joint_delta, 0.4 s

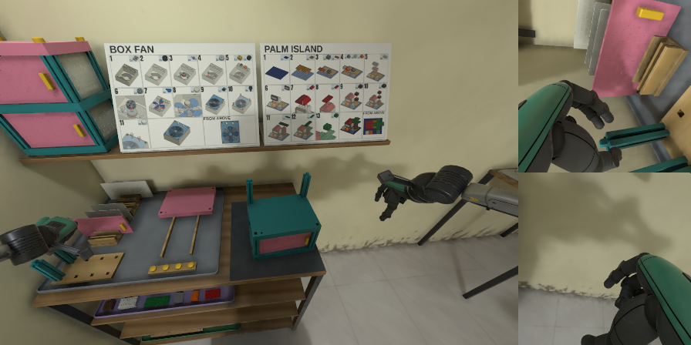R joints 88 94 -102 115 -128 49 -118, 439 -436 992, 3 6 -100, 92 -39 0, 44, tips 15 6 125, 15 87 125, 6 43 75, -10 40 66, -21 39 60. L joints 46 83 -74 97 16 -48 42, 460 568 920, 1 65 -76, -100 1 0, 31, tips 15 -24 124, 23 -70 125, 6 -70 125, -10 -40 66, -21 -39 59. Torso joints 355. Base. Head -6 36. Camera 101 -9 1426, 79 -9 -61, -11 -99 0

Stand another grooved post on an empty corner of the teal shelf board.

R500500500500500500500501t500500500i500501500m500500500r500500500l500500500 L496497498491495507505501t500500500i500500500m500500500r500500500l500500499 B500500500
